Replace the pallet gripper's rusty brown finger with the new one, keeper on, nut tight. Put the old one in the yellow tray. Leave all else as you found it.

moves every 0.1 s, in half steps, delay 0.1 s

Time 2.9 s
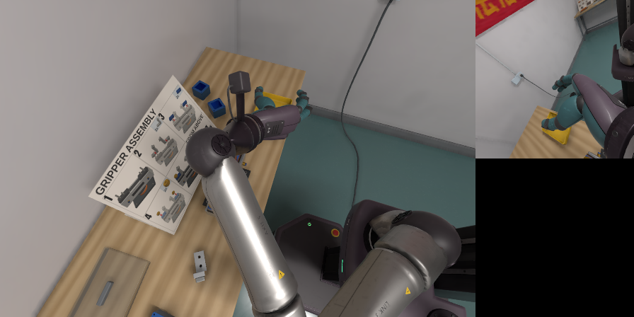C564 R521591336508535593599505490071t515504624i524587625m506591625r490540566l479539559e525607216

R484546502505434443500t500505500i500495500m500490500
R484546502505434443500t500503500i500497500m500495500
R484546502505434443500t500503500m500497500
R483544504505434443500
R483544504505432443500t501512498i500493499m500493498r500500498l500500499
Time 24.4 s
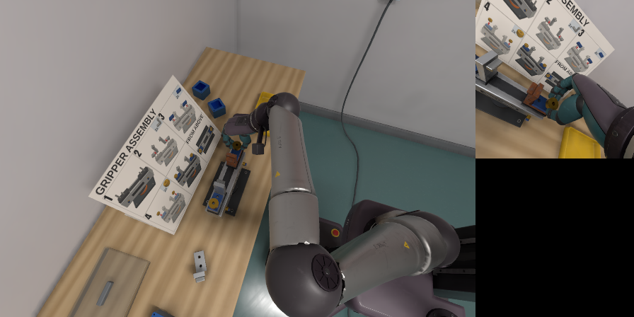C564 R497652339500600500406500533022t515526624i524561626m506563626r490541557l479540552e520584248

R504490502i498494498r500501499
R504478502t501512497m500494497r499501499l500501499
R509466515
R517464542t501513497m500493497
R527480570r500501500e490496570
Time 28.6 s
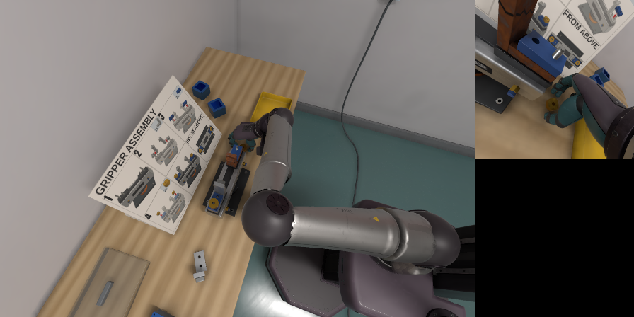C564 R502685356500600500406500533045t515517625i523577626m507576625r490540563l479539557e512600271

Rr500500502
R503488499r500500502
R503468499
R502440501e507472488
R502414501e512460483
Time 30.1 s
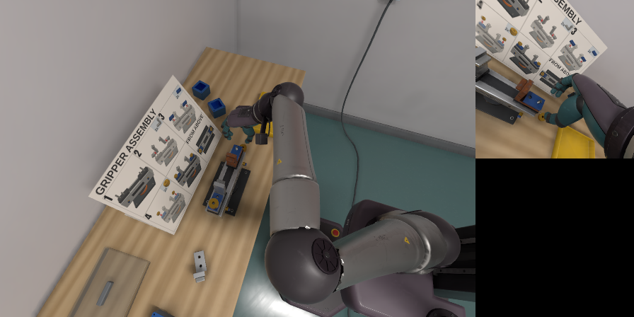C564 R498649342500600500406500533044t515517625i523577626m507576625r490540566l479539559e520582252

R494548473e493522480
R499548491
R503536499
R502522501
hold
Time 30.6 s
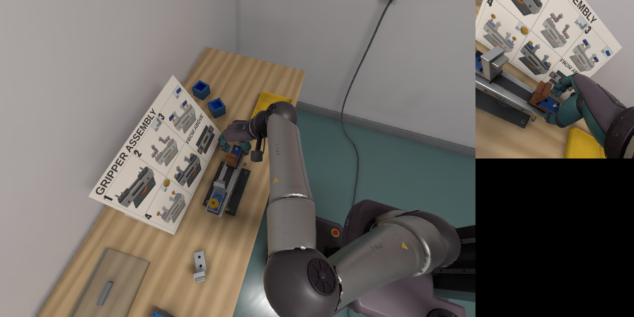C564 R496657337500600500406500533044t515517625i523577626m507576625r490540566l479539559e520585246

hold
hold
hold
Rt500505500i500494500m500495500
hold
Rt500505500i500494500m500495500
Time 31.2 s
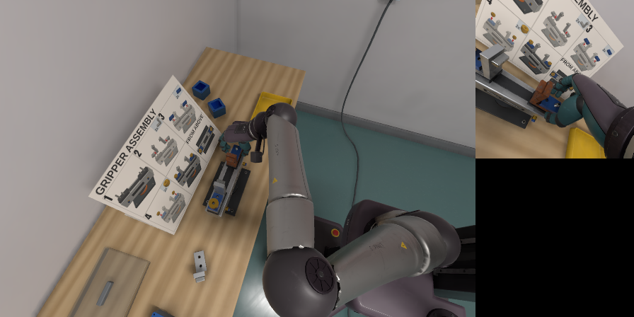C564 R496658337500600500406500533040t515519625i523574626m507574625r490540566l479539559e519586246

Rt500505500i500494500m500495500
Rt500504500i500494500m500495500
Rt500505500i500494500m500495500
Rt499500500i500498500m500494500
Rt500502499i500497499m500499499
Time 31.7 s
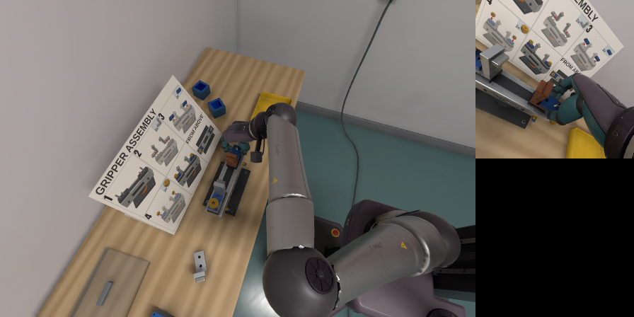C564 R496658337500600500406500533028t515524625i524566626m507567626r490540566l479539559e519586246

Rt500509498i500494498m499497498r500500499l500500499
R504500500t501516496i499492497m499495497r500500497l500500497
Rt501519495i499490497m499492497
Rr500500497
Rr500500497l501501498
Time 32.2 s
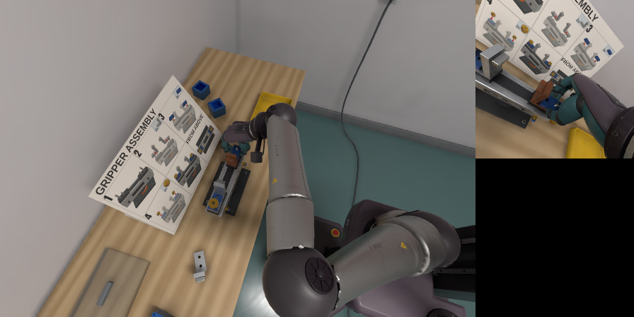C564 R496658337500600500406500534025t515526624i524566625m506566625r490540563l479540557e519586246

Rl501501498
R502496501r500500497l501501498
Rr500500497l500500498
R502490501
R502486501r500501497l500500498
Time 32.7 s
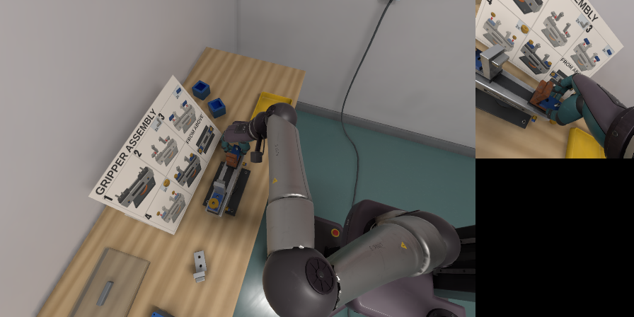C564 R496658337500600500406500534025t515526624i524566625m506566625r490540559l479541554e519585246

R502478501
R504472502
R504468502r500501499l500501499
R504466502
R502472501
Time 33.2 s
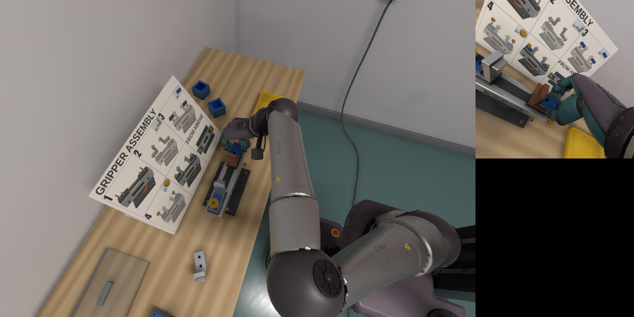C564 R496653337500600500406500533025t515526624i524566625m506566625r490541557l478541552e520583246

Rt502517495r499501499
R502490501
hold
hold
hold
R515488506
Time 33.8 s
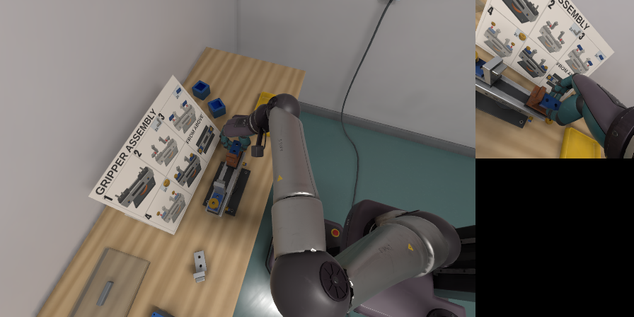C564 R496650337500600500406500533025t515526624i524566625m506566625r490542556l478542551e521582245

R531478515499500502500
R562478533e500484535
R591488547499502502500e499484558
R610506558e495488578
R613526557499502502500e493494588
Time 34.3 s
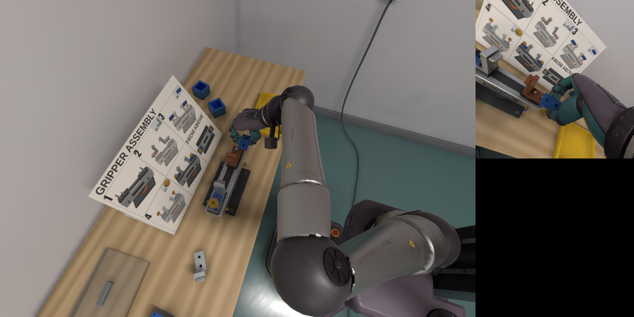C564 R506648342500600500406500534025t515526624i524566625m506566625r490542556l478542551e522580250

R592558545497502501500e486510585
R565586532e481530575
R536606517t503517496i498489497r500501500e476544557
R518614508e475554544
R508614501e474558535
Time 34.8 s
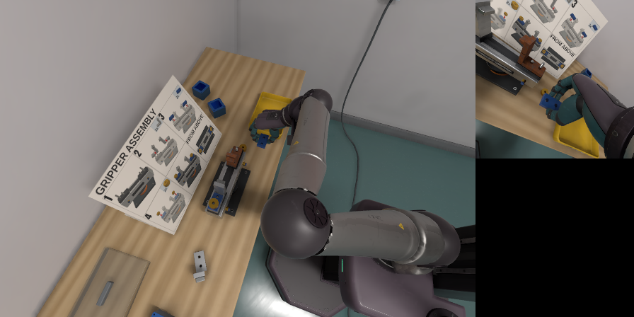C564 R520662350499600499406500535025t515526624i524565625m506566625r490543556l478542551e519582265

R504608500e476558531
R503592499e481552524
R504572500
R503554499
R503540499
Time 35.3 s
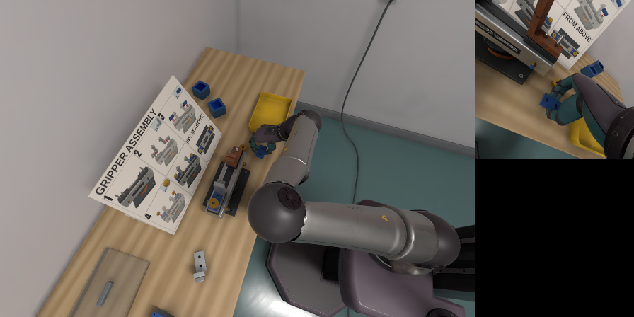C564 R520681350499600499406500535025t516525624i524565625m506565625r490543556l478542551e515593272

R503526499
R502514501
hold
hold
hold
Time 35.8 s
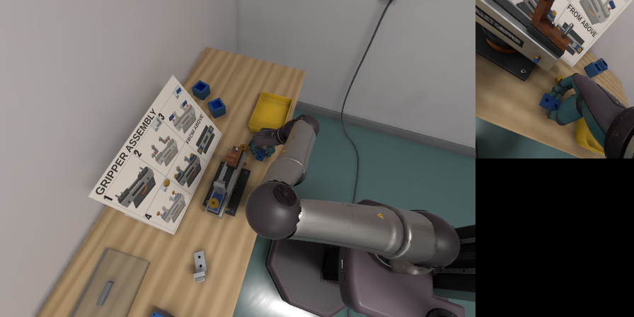C564 R520686350499600499406500535025t516525624i524565625m506565625r490543556l478542551e514596273

Rt501513497i499492498m500495499
Rt500505499i500497499m500498499
Rt500499500i500501500m500501500
Rt500497500i500503500m500503500
Rt500495500i500505500m500505500
Rt500491500i500511500m500509500r500498503l500499501
Rt500494500i500508500r500497504l501498505
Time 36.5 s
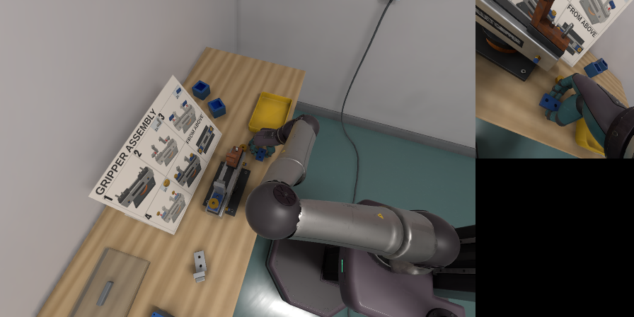C564 R520685350499600499406500535032t516522624i524568626m506569625r490543556l478542551e514596273

Rt500497500r500498506l500499504
Rt500501500r500500504l500499503
Rr500500503l500500502
Rr500500502
Rr500500502l501500502
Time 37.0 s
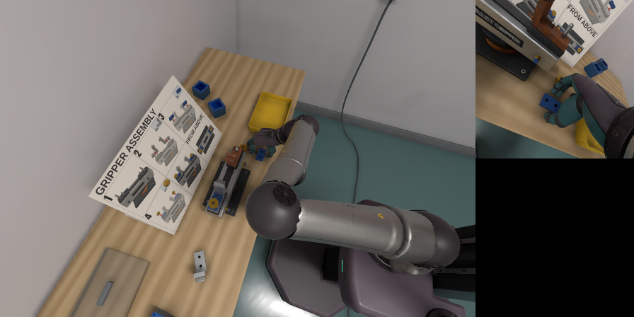C564 R520685350499600499406500535044t516518624i524576626m506576625r490540563l478540557e514596273

R502494501r500500502
R502476501r500500502l500500502
R503454499
R503424499r500500501e512458477
R503402499l501499501e517448470
R502386501e521442466
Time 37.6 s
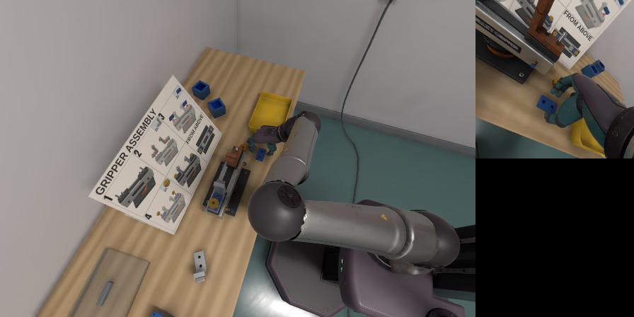C564 R520680350499600499406499535044t516518624i524576626m506576625r490540566l478540559e515592272

R501380498e525440463
R497378497e528442460
R486382487e527446451
R457406469e523462431
R427434447502498501500e518480408
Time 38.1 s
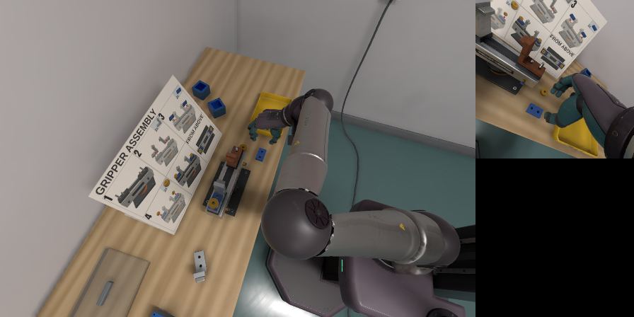C564 R519657349499600499406499535044t516518624i524576626m506576625r490540566l479539560e520580264

R402464430e514500395
R391486419503498503500e511514392
R398510424
R413530435
R442550458
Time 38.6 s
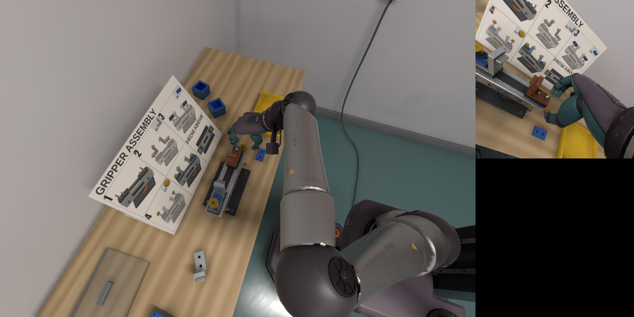C564 R502649336498600500406498534044t516518624i524576626m506576625r490540566l479539560e523580245

R470558479
R491558492
R499548497e486528503
R502532501
hold
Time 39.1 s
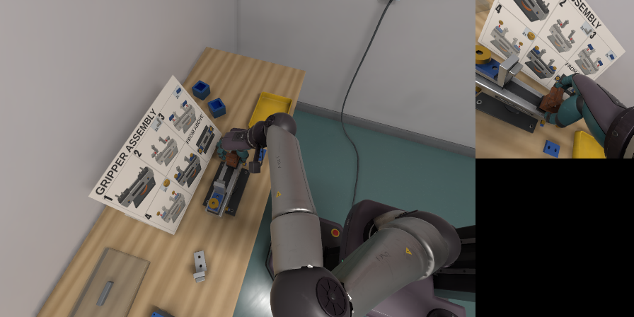C564 R494659331498600501406498534044t516518624i524576626m506576625r490540566l479539560e521585240

hold
hold
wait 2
R504498502500498500500
Rt499505500i500494500m500495500
hold
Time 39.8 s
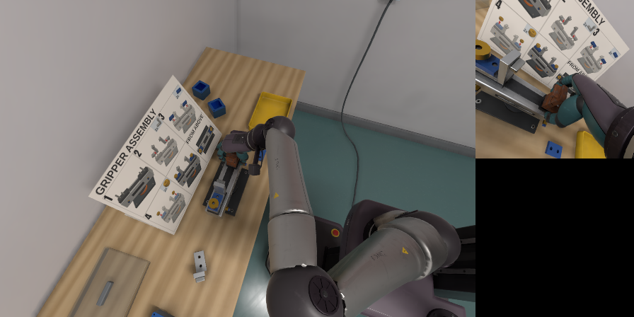C564 R494661331498600501406498534044t516518624i524576626m506576625r490540566l479539560e520587240

Rt500505500i500494500m500495500
Rt500504500i500494500m500495500
Rt500504500i500494500m500495500
Rt500504500i500494500m500495500
Rt500501500i500498500m501500500
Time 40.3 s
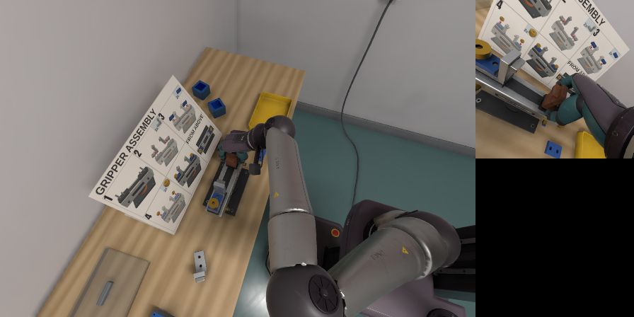C564 R494661331498600501406498533030t515523625i524568626m506569625r490540566l479539560e520587241

R503500499t501516496i499492497m500494497r500500499l500501499
Rt503530490i498485495m500487495r500500497l500500497
Rt505539483i497480492m499482492l501500497
Ri497480493r500500497l501500497
Rt505538484i497479493m499482493r500500497l501501497
hold
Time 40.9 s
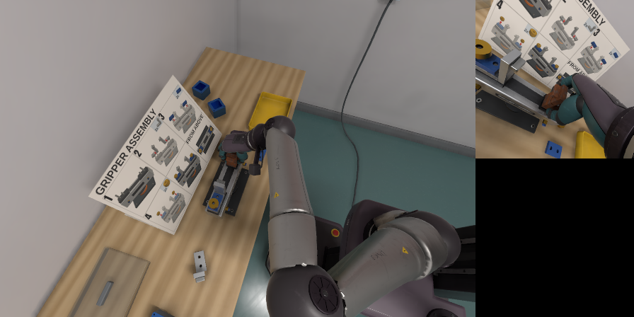C564 R494661331498600501406498533026t515526624i524567625m507567625r490540563l479539557e520587241

Rr500500497l500500498
R502498501m498482492r500501497l500500498
R502496501
R502492501m499482492r500501497l500501498
R502486501
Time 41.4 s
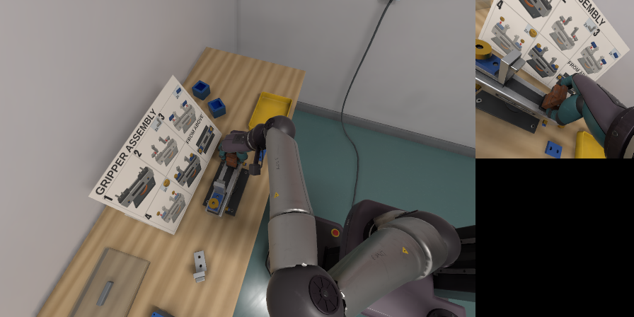C564 R494661331498600501406498533026t515526624i524567626m505567625r490541559l479540553e520586241

R502476501
R502468501t505538483r500501499l500501499
R502464501
R502462501
R502458501r499501499
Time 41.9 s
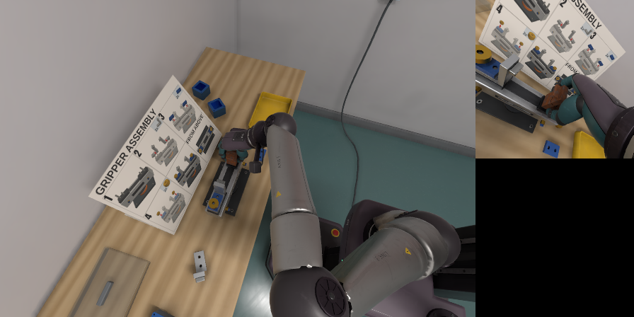C564 R494658331498600501406498533026t515526624i524566626m507567625r490542556l478541551e522584240

R502458501
R502464501
hold
hold
hold
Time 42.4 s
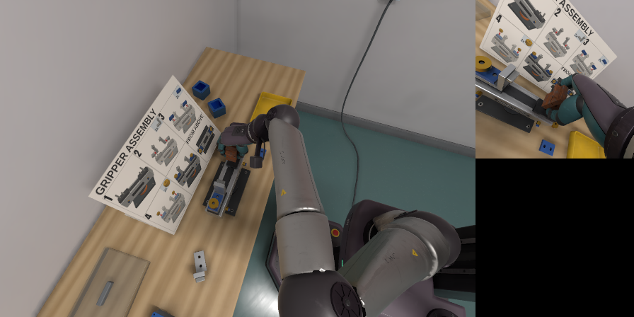C564 R494651331498600501406498533026t515526624i524567626m507567625r490543556l478542551e524581239

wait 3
R504498502
hold
hold
R512484512505500504500
R524472525512500512500e502496505
R545466554526500526500e498492521
R567472578536500537500e489494547
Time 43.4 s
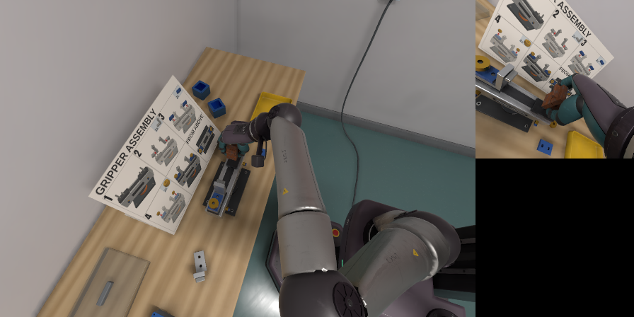C564 R495649332496600503406495533026t515526624i524567626m507567625r490543556l478542551e524580240

R581480600542500540500e481498581
R589486612542502535500t506538483e476504607
R591490619534502523500e476510627
R589494623521502507500e483512638
R586498626500500489500e493512649
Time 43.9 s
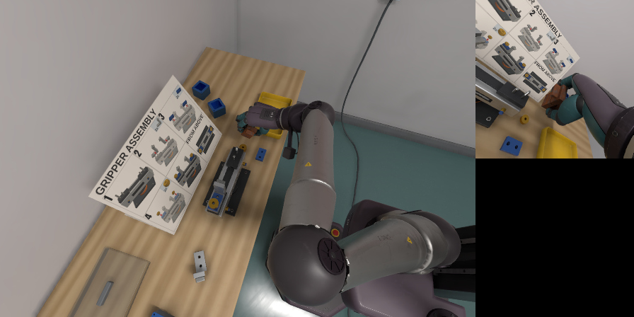C564 R508645352473593527410466528026t516526624i524567626m507567625r490543556l478542551e520580255

R583504627480500476500e506514659
R579516625464500467500e515524665
R574532616455500463500e522536664
R560560593459500468500
R544586564469500476500
